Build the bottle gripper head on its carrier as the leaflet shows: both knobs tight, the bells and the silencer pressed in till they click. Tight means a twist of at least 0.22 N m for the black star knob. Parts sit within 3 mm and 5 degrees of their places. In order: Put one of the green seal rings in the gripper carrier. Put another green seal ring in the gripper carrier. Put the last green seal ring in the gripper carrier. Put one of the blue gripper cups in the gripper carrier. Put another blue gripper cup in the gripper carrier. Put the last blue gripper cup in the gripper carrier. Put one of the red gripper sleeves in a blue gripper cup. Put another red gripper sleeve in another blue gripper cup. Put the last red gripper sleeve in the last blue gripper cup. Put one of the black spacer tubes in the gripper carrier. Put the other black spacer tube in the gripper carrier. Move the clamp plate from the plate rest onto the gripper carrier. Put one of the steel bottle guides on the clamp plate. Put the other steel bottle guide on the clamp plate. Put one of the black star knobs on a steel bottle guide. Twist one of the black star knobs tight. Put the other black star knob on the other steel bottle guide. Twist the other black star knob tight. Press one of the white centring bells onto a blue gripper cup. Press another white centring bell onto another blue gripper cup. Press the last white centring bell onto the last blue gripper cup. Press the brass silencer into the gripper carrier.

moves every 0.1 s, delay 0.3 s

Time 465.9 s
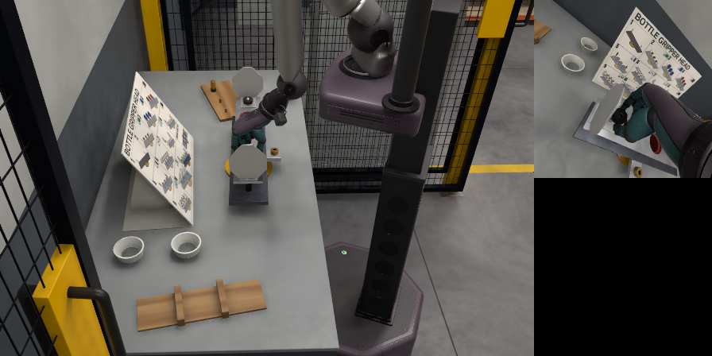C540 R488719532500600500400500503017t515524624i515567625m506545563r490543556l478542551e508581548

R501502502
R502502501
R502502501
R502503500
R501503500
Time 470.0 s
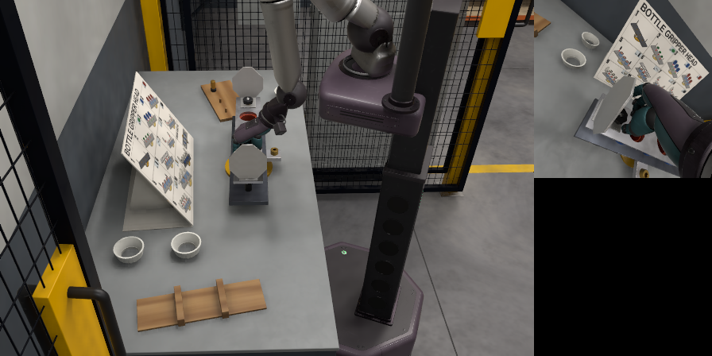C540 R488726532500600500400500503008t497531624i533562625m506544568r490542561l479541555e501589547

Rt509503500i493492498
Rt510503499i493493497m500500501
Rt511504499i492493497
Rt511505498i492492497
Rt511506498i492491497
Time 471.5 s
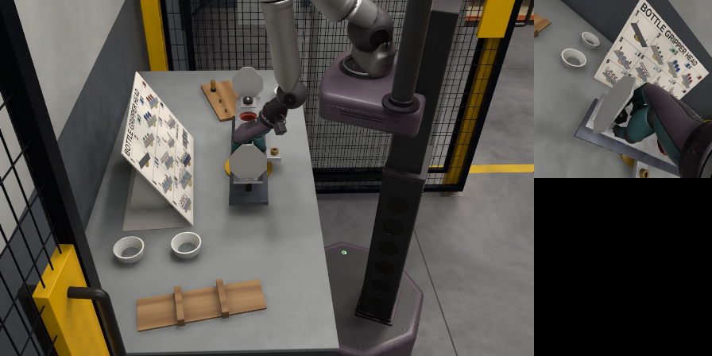C540 R488726532500600500400500502022t512521624i518571626m506545570r490542562l478541556e501589547

Rt503510500i499491499
Rt508511500i494489498
Rt509507500i494491498
hold
Rt508503500i494493498
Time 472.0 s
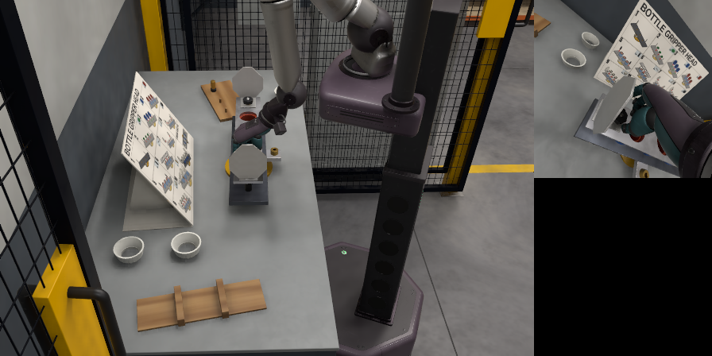C540 R488726532500600500400500503005t498533624i532561625m506545570r490542562l478541556e501589547

Rt509503499i493494497
Rt511503499i492494497
Rt511504498i491493497
Rt512505498i492493497
Rt511507497i493492497
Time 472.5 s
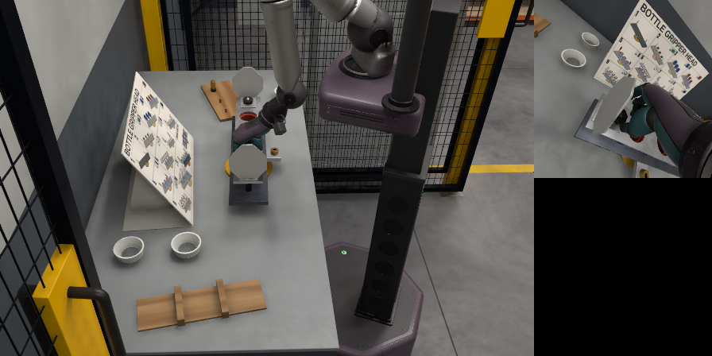C540 R488726532500600500400500502008t502531624i528564626m506545570r490542562l478541556e501589547

Rt509509498i495491498
Rt504499500i496500500
Rt502497500i498503500
Rt501495500i499504500
Rt498496500i503503500
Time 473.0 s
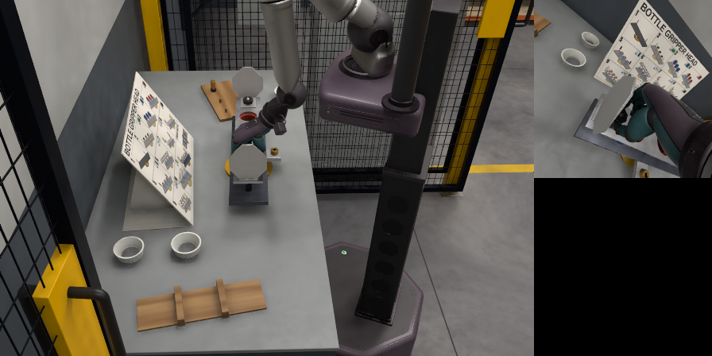C540 R488726532500600500400500502016t513525624i516567626m506545570r490542562l478541556e501589547

Rt491499500i509500500
Rt485505500i515496500
Rt484509500i515492500
Rt490509500i509492500
Rt499509500i501491499
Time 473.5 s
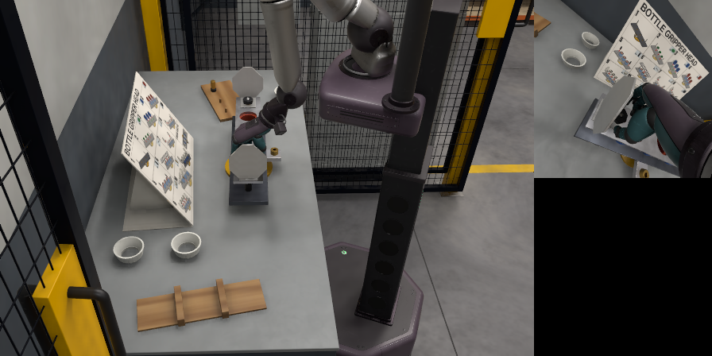C540 R488726532500600500400500503022t509521624i521571626m506545570r490542562l478541556e501589547

Rt506510500i495490498
Rt508510499i493489497
R502500501t508505500i494492498
Rt508504499
Rt509503499i493493497
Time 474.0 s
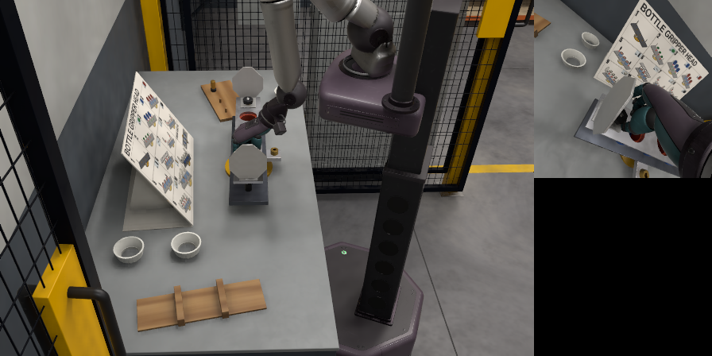C540 R488726532500600500400500503005t499533624i532561626m506545570r490542562l478541556e501589547

Rt510503499i492494497
Rt511504499i492494497
Rt511505498i492493497
Rt512507498i493492497
Rt511508497i494491497
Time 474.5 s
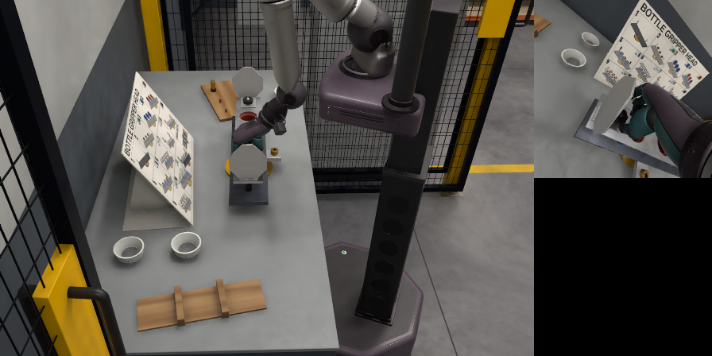C540 R488726532500600500400500502011t503529624i526565626m506545570r490542562l478541556e501589547

hold
Rt503498500i497501500
Rt501496500i499504500
Rt500496500i501504500
Rt494498500i506502500
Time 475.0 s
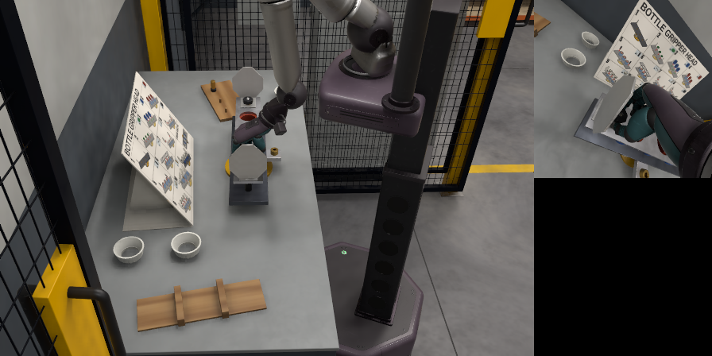C540 R488726532500600500400500503016t514525624i516567625m506545570r490542562l478541556e501589547

Rt487502500i513498500
Rt483507500i515493500
Rt487509500i512491500
Rt495509499i504491499
Rt504510499i497491498
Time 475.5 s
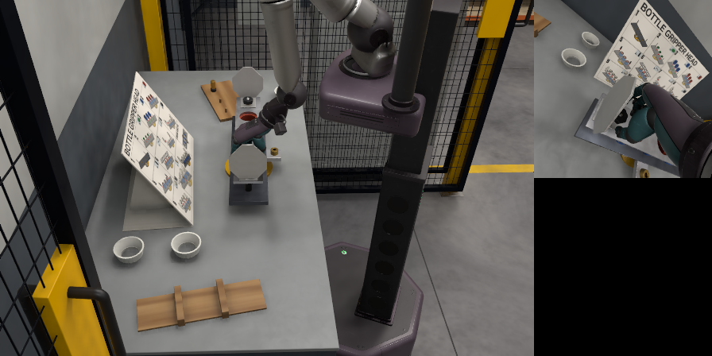C540 R488726532500600500400500502020t505522624i525570626m506545570r490542562l478541556e501589547

Rt508511499i493489497
Rt509506500i494491498
Rt508504500i494492498
Rt509503500i494493498
Rt510503499i493493497
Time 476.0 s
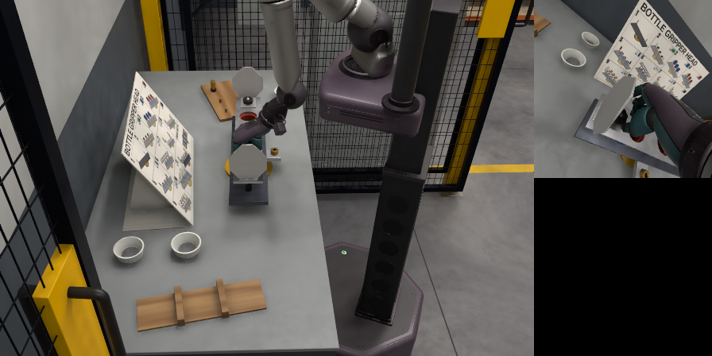C540 R488726532500600500400500503005t498534623i531562625m506545570r490542562l478541556e501589547

Rt511504499i492493497
Rt512504499i492493497
Rt512506498i492492497
Rt511507498i493491497
Rt510508498i495490497
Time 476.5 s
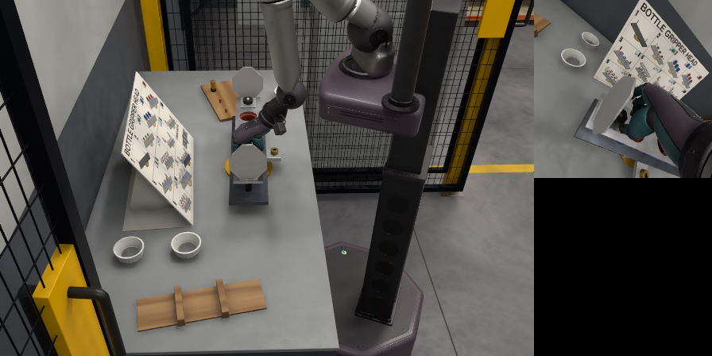C540 R488726532500600500400500503011t504529624i525566626m506545570r490542562l478541556e501589547

Rt505498500i497500500
Rt502495500i499503500
Rt501494500i500504500
Rt497496500i504502500
Rt489500500i510499500
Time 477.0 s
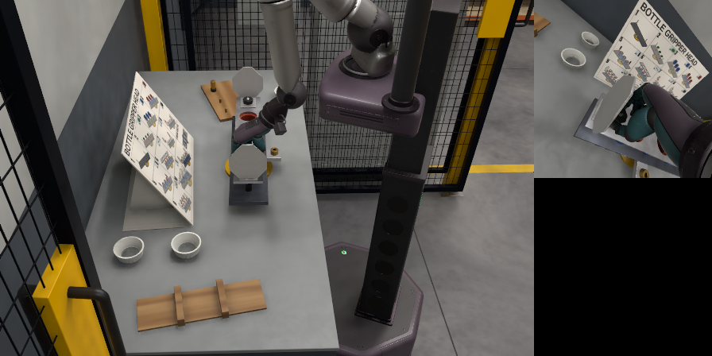C540 R488726532500600500400500503017t514525624i515569626m506545570r490542562l478541556e501589547

Rt484506500i515495500
Rt485509500i515492500
Rt492509500i508492500
Rt501510500i500491499
Rt507511499i494489497
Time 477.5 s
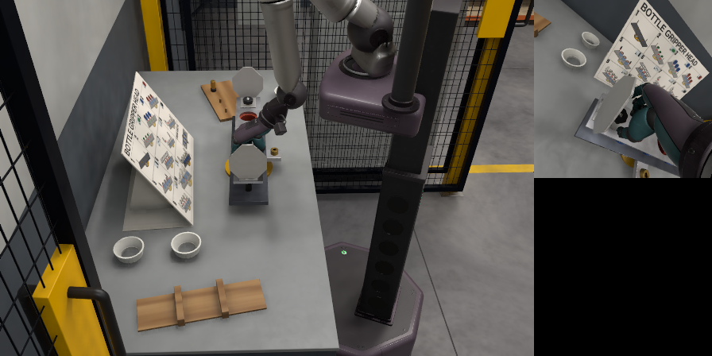C540 R488726532500600500400500502018t501524624i528568626m506545570r490542562l478541556e501589547

Rt508510499i492489497
Rt508504500i493491498
Rt509503500i494492498
Rt510503499i493492497
Rt510504499i492492497
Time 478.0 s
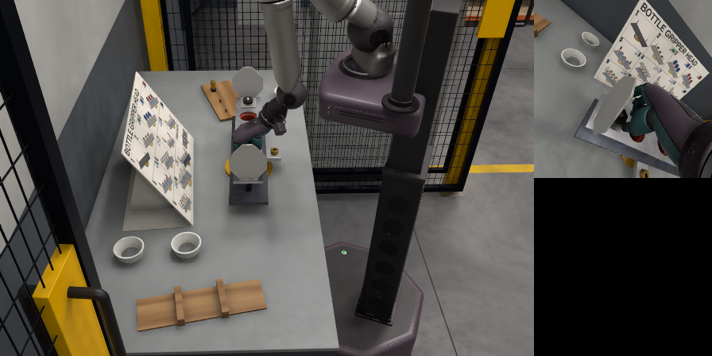C540 R488726532500600500400500503005t499534624i531562626m506545570r490542562l478541556e501589547

Rt511504498i492492496
Rt511505498i492491496
Rt511506498i493491497
Rt510508498i494490497
hold
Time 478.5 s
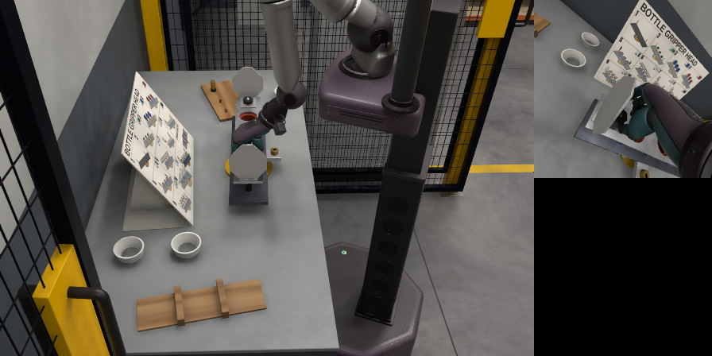C540 R488726532500600500400500503012t506528624i524567626m506545570r490542562l478541556e501589547

Rt502496500i498501500
Rt500494500i499504500
Rt498494500i501504500
Rt492498500i507501500
Rt486503500i514496500
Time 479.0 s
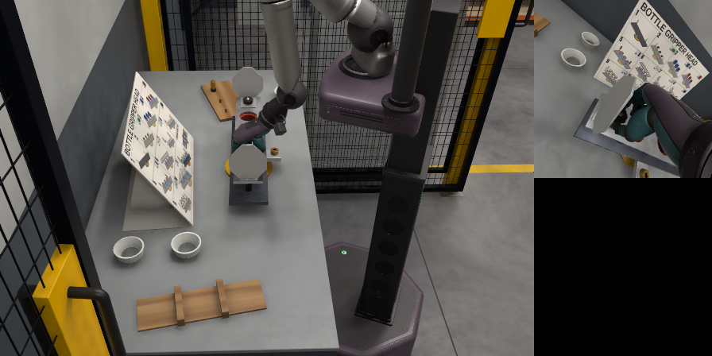C540 R488726532500600500400500502017t514525624i515569626m506545570r490542562l478541556e501589547

Rt483508500i516492500
Rt489509500i511491500
Rt498510500i503491499
Rt506511499i496490498
Rt508510499i493489497
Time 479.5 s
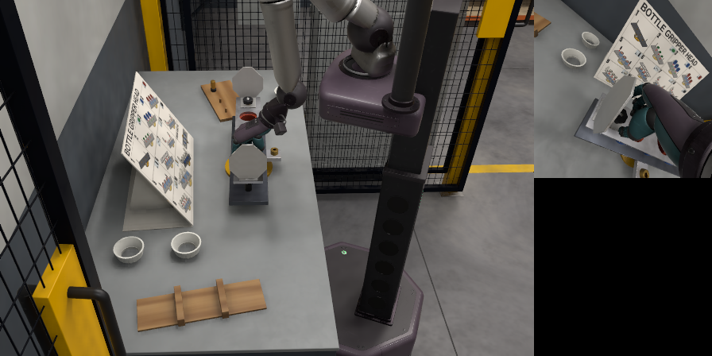C540 R488726532500600500400500502015t498525624i531566626m506545570r490542562l478541556e501589547

Rt508505500i494492498
Rt508503500i494493498
Rt508503500i493493498
Rt509503499i492493497
Rt510504499i492493497
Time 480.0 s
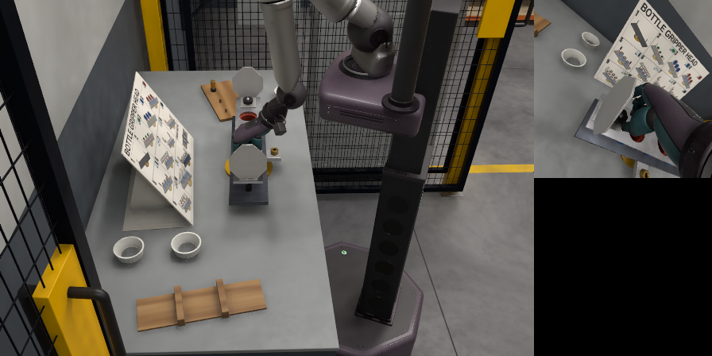C540 R488726532500600500400500502005t500534624i531561626m506545570r490542562l478541556e501589547

Rt511505498i492493497
Rt511506498i492492497
Rt511507497i494491497
Ri496490497
Rt503498500i497501500
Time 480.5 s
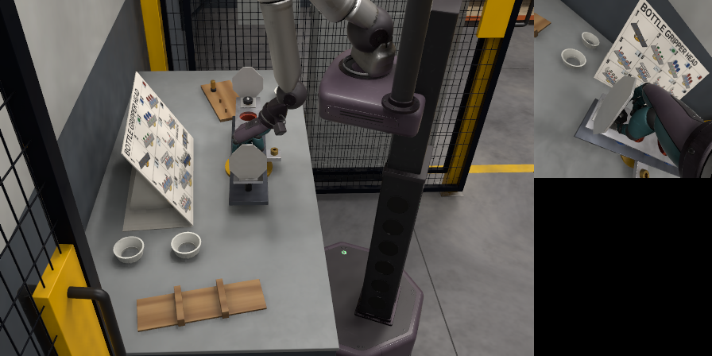C540 R488726532500600500400500502013t508527624i522567626m506545570r490542562l478541556e501589547

Rt501495500i499504500
Rt500495500i500504500
Rt495497500i505502500
Rt488502500i512499500
Rt483507500i515494500
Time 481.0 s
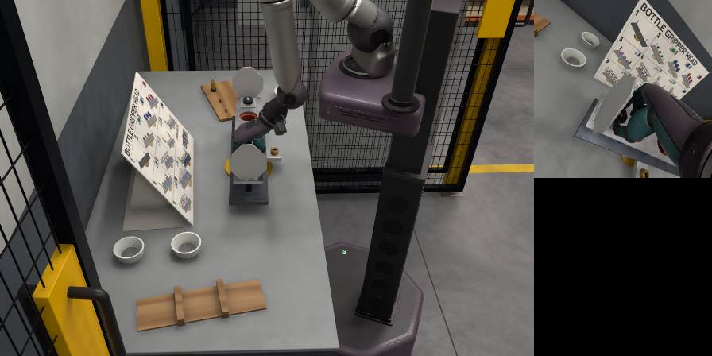C540 R488726532500600500400500503020t515523624i515570626m506545570r490542562l478541556e501589547

Rt485509500i513492500
Rt494509500i506491499
Rt503510499i499491498
Rt508511499i494489497
Rt509506500i493491498
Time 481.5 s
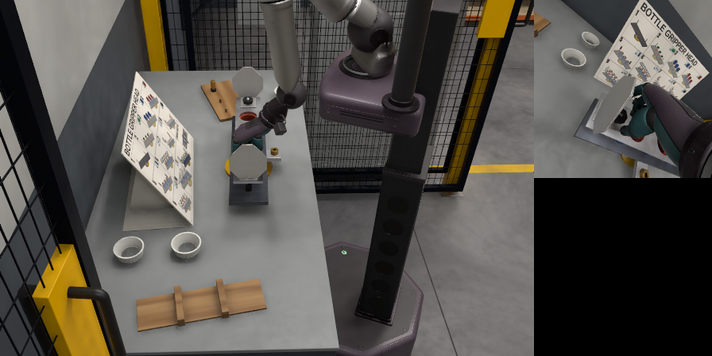C540 R488726532500600500400500503013t496527624i533565626m506545570r490542562l478541556e501589547

Ri494492498
Rt508503500i494493498
Rt509503499i493493497
Rt511503498i492494497
Rt512504498i492493497
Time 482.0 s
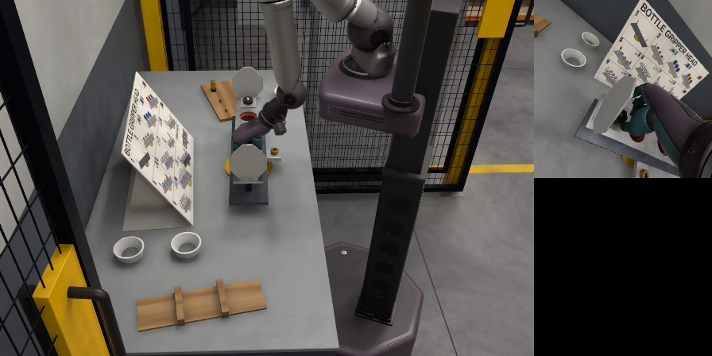C540 R488726532500600500400500502005t500533624i530562626m506545570r490542562l478541556e501589547

Rt512506498i492492497
Rt511507498i493491497
Rt510509498i495491498
Rt504499500i496500500
Rt502497500i498503500
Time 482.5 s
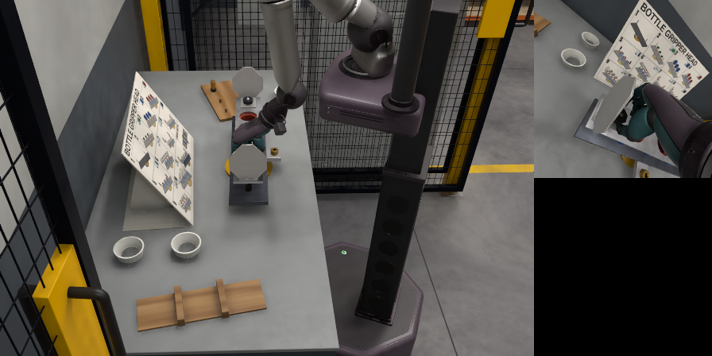C540 R488726532500600500400500502015t509526624i520567626m506545570r490542562l478541556e501589547

Rt501495500i499504500
Rt498497500i503503500
Rt491500500i509500500
Rt485505500i515495500
Rt484508499i515492499
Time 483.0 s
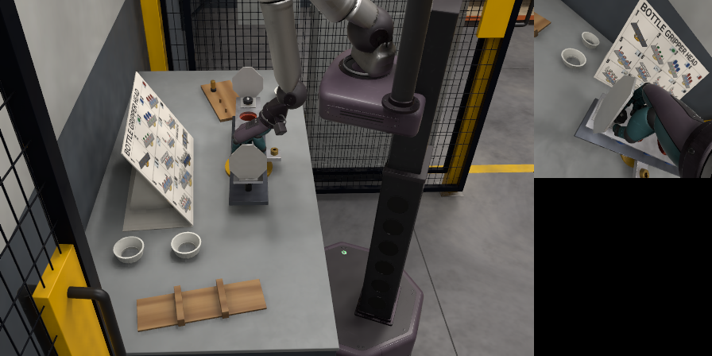C540 R488726532500600500400500502021t514522624i515571626m506545570r490542562l478541556e501589547

Rt490509499i509492499
Rt499509500i501491499
Rt506510500i495490498
Rt508510500i493489498
R502500501t508505500i494492498
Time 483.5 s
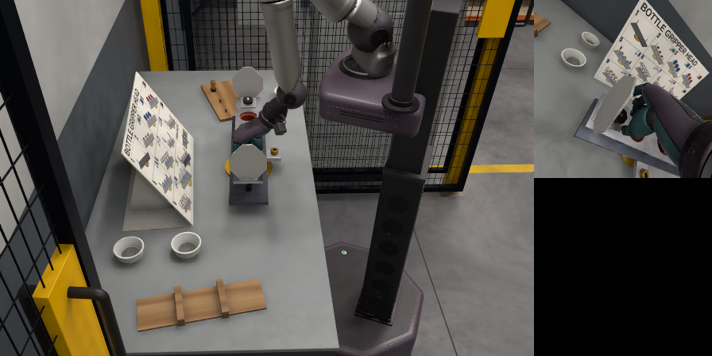C540 R488726532500600500400500503010t496529623i533563625m506545570r490542562l478541556e501589547

Rt509504500i494492498
Rt509504499i493493497
Rt511504499i493493497
Rt512504499i492493497
Rt512505498i492493497
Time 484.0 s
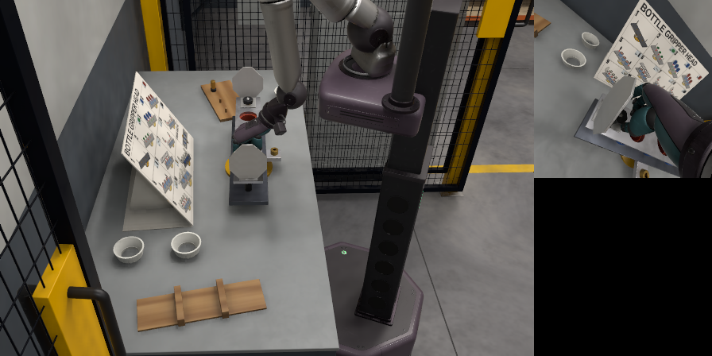C540 R488726532500600500400500503007t500532624i530562626m506545570r490542562l478541556e501589547

Rt512506498i492492497
Rt511508498i494491497
Ri496490498
Rt503497500i497501500
Rt502494500i499504500
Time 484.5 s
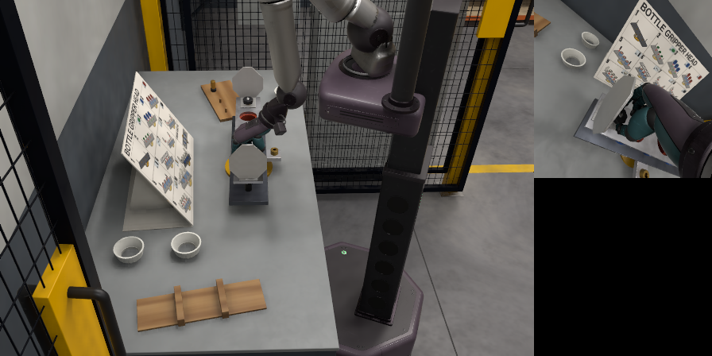C540 R488726532500600500400500503015t510527624i519567626m506545570r490542562l478541556e501589547

Rt500494500i501504500
Rt494497500i506502500
Rt487502500i513497500
Rt483507500i516493500
Rt487510500i512491500
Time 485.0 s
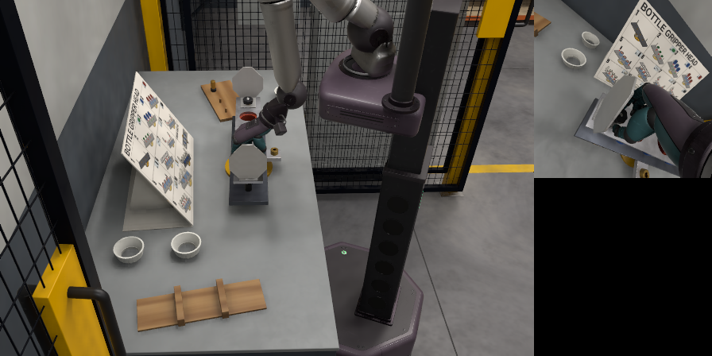C540 R488726532500600500400500502022t514521624i516571626m506545570r490542562l478541556e501589547

Rt495510500i504491499
Rt504511499i497490498
Rt508511499i493489497
Rt509505500i493491498
hold
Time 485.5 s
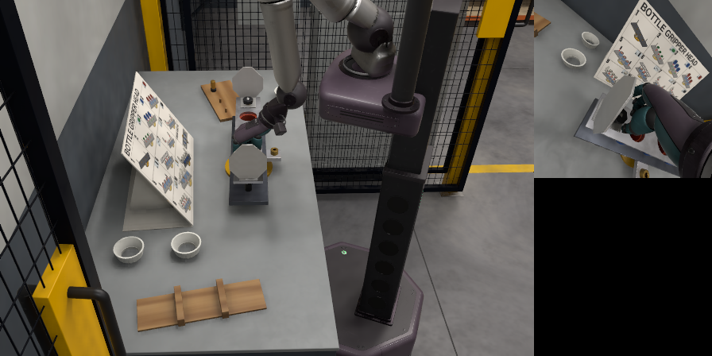C540 R488726532500600500400500503008t496531624i534563626m506545570r490542562l478541556e501589547

Rt509503499i493492497
Rt510503499i493492497
Rt511503499i492492497
Rt511504499i492492497
Rt511505498i492491497
